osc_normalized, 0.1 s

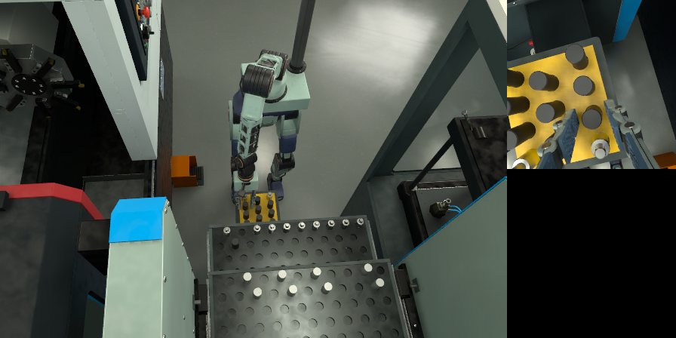R 447 -150 61, 26 -1 -97, -5 -100 0, 40. Base. Camera 1144 -276 1723, -46 10 -88, 13 99 4

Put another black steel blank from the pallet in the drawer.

[0.000, 0.000, 0.000, 0.000, 0.000, 0.000, 0.79, 0.000, 0.000, 0.000]
